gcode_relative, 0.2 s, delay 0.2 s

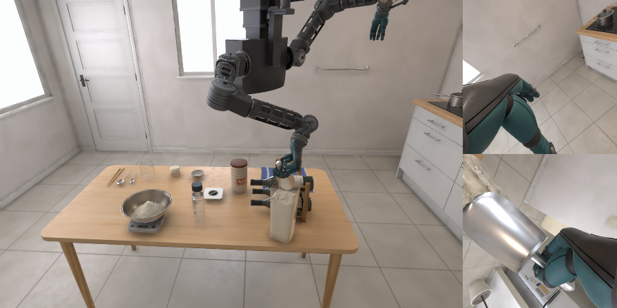R 505 -409 384, -41 -82 -39, 85 -20 -49, 0, tips 17 50 120, 20 56 126, 6 44 120, -10 43 56. L 377 529 801, 6 -1 -100, 61 -79 4, 96, tips 15 12 123, 21 -106 124, 4 -106 125, -13 -107 122. Base. Camera 1087 -1088 889, -70 56 -44, 64 77 -2

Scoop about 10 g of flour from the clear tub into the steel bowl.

T1 G91 G1 X-3.0 Y7.5 Z-15.7 A-0.7 B-0.2 C-0.3 S0.0
